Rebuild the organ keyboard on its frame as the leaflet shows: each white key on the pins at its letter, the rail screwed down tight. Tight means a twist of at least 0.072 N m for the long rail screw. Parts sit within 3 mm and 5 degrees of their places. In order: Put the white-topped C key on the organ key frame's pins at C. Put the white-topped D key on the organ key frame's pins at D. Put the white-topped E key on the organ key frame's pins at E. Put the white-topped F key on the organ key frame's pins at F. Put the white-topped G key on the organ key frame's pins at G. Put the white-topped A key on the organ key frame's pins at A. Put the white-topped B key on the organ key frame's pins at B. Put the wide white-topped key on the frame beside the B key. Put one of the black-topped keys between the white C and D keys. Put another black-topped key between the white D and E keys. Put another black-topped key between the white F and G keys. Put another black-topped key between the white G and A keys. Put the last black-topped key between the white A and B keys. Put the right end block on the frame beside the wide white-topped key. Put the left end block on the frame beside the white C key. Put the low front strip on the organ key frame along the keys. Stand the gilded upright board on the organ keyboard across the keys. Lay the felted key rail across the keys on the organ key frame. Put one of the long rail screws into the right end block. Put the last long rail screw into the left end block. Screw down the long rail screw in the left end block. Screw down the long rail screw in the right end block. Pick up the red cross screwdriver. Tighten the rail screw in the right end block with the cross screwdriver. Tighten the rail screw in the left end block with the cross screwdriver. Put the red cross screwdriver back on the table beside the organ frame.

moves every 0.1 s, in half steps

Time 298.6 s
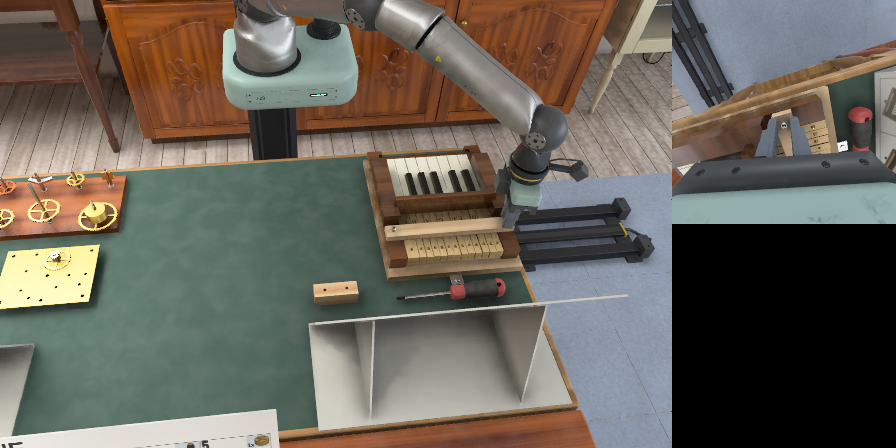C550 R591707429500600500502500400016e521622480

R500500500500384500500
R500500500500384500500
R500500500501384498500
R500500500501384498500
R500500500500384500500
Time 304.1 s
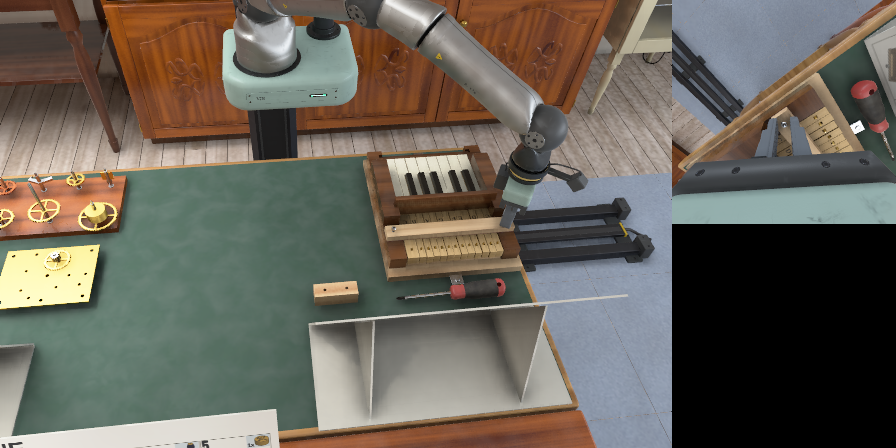C550 R591707429500600500469500405016e522622481

R500502500500384500500
R500500500500384500500
R500500500500386500500
R500500500501384498500
R500500500501384498500
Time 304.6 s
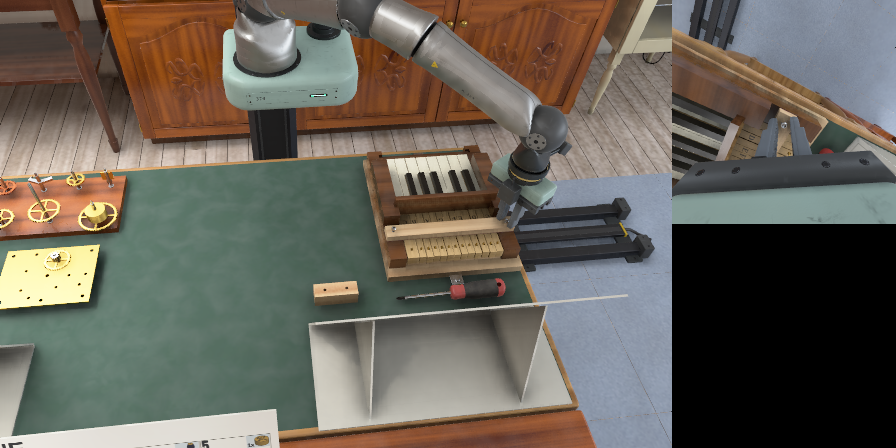C550 R591708429500600500572500430016e519624477

R500500500500384500500
R500500500500384500500
R500500500500388500484
R500500500498424499500
R500500500500470500500
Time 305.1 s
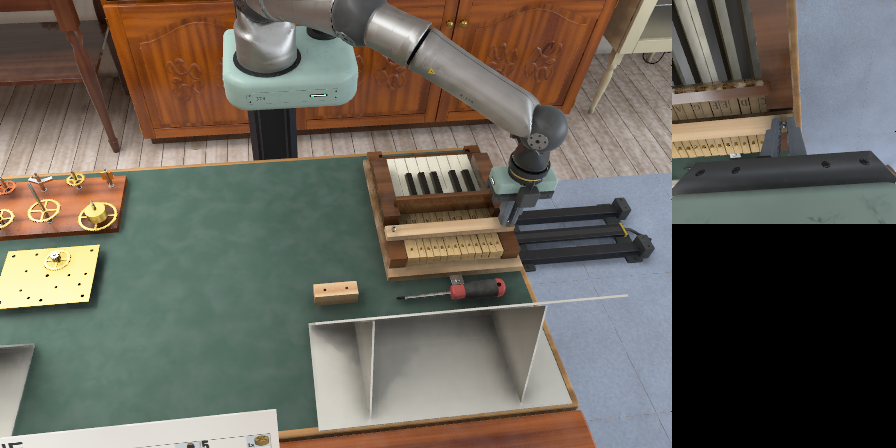C550 R591708429500600500599500513008e516626474

hold
R500500500500504500500
R500500500500542500500
R500500500500588500500
R500500500500610500500
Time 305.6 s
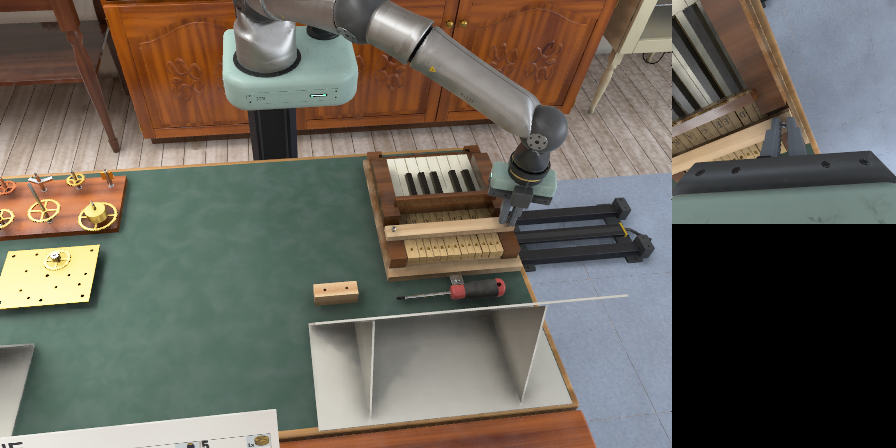C550 R591708429500600501595500469008e517626475

R500500500500616500500e507490507
R500500500499616502500
R500500500499616502500
R500500500500616500500
R500500500500616500500
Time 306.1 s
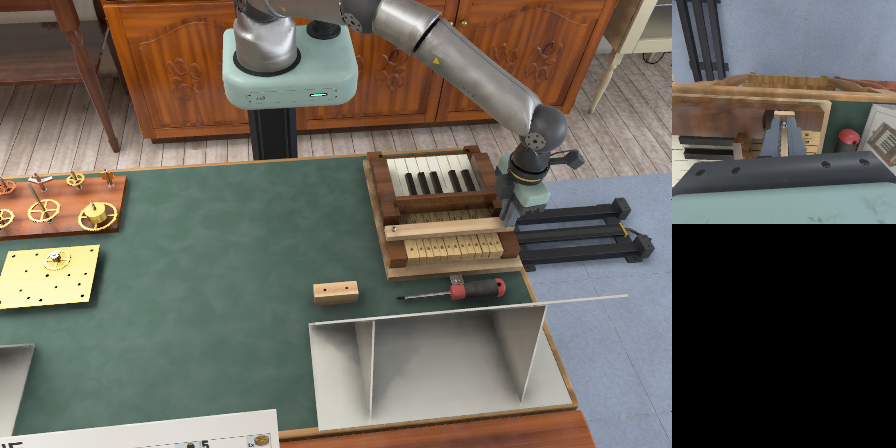C550 R591708429501600500514500401008e520623478

R500500500502616501500
R500500500502616501500
R500500500499616502500
R500500500499616502500
R500500500500616500500
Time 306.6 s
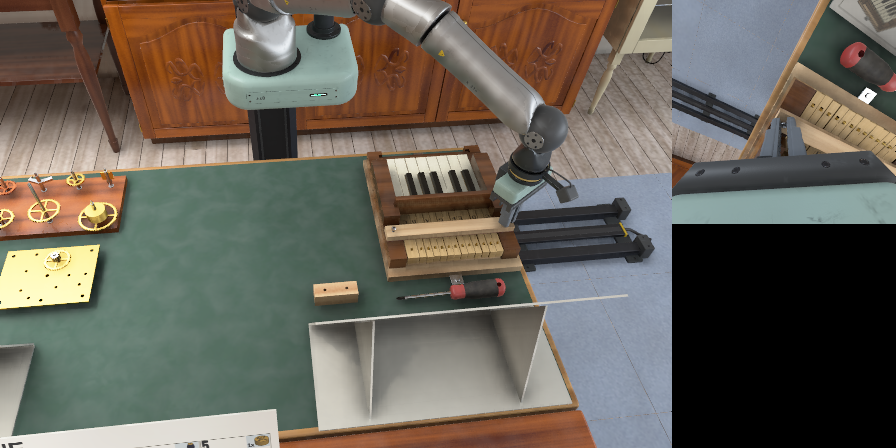C550 R591708429500600500417500445008e524621483

R500500500500616500500
R500500500500616500500
R500500500500616500500
R500500500502616501500
R500500500501616503500
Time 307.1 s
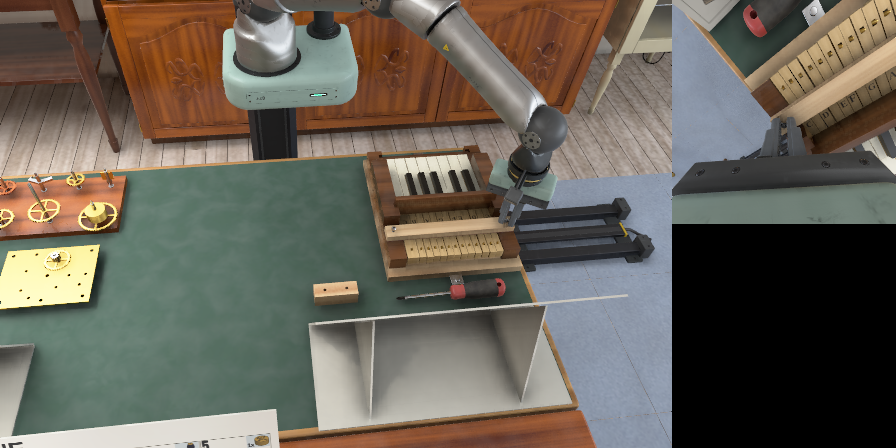C550 R591708429500600501414500551008e529620487

R500500500499616502500
R500500500499616502500e508500510
R500500500500616500500
R500500500500612500500
R500500500499576502500
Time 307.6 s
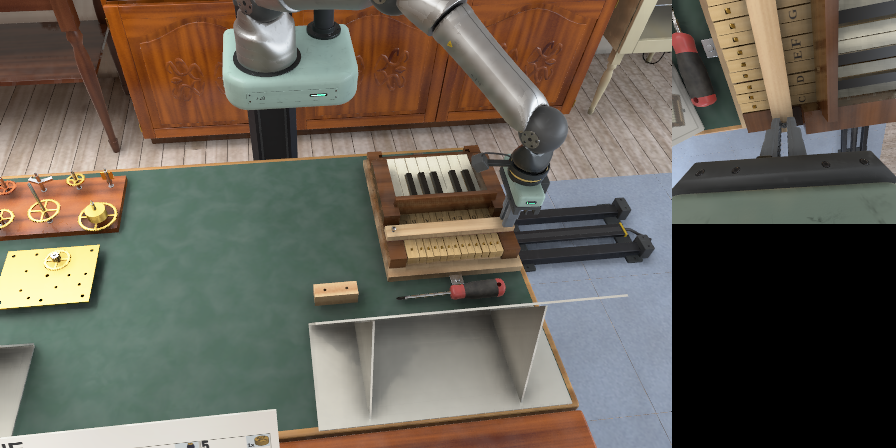C550 R591708429500600501503499600008e532621491

R500500500499530502500
hold
hold
R500500500500498500514
R500500500500500500508
